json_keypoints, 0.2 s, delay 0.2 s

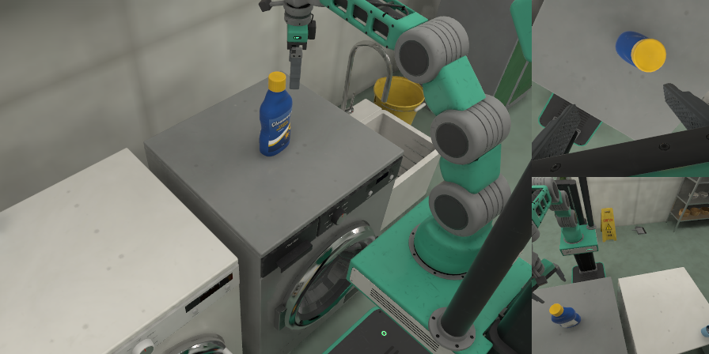R 608 -45 325, 0 0 -100, 73 -68 0, 110. Camera -147 736 1074, 51 -46 -73, -66 -75 1
{"arm": {"points": [608.3, -44.5, 444.5, 560.8, -0.2, 324.5, 655.8, -88.9, 324.5]}}

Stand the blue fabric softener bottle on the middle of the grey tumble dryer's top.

{"done": true}
